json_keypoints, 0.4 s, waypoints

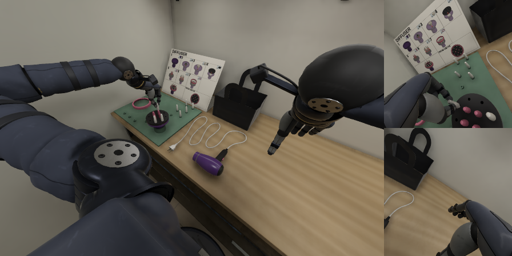R 435 76 235, 0 0 -100, 100 0 0, 96, tips 15 -12 123, 21 106 124, 4 106 125, -13 107 122, -28 104 102. L 320 576 143, 0 0 -100, -90 -43 0, 0, tips 17 -37 124, 16 -57 126, 7 -45 63, -10 -43 56, -22 -41 51. Base. Head 49 44. Camera 104 62 497, 47 54 -70, 76 -65 0
{"right": {"points": [434.6, 76.2, 355.2, 376.6, 76.2, 235.2, 492.6, 76.1, 235.2], "thumb": [14.9, -12.0, 123.1], "index": [21.1, 105.7, 124.2], "middle": [3.9, 106.2, 125.3], "ring": [-12.6, 106.7, 121.6], "little": [-28.2, 104.4, 102.2]}, "left": {"points": [320.1, 576.4, 262.6, 310.8, 572.1, 142.6, 328.9, 580.7, 142.6], "thumb": [16.6, -37.2, 124.0], "index": [16.5, -56.9, 125.9], "middle": [6.7, -45.0, 62.8], "ring": [-9.9, -43.2, 56.0], "little": [-21.5, -41.4, 51.3]}, "base": [0.0, 0.0, 0.000], "head": [0.859, 0.774]}

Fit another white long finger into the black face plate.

{"right": {"points": [434.8, 76.3, 354.8, 376.8, 76.3, 234.9, 492.8, 76.2, 234.8]}, "left": {"points": [322.7, 579.2, 261.7, 313.4, 574.8, 141.7, 331.4, 583.4, 141.6], "thumb": [17.9, -45.4, 121.3], "index": [17.8, -48.2, 122.3], "ring": [-10.1, -43.1, 55.7], "little": [-21.1, -41.4, 51.3]}, "base": [0.2, 0.0, 0.000]}
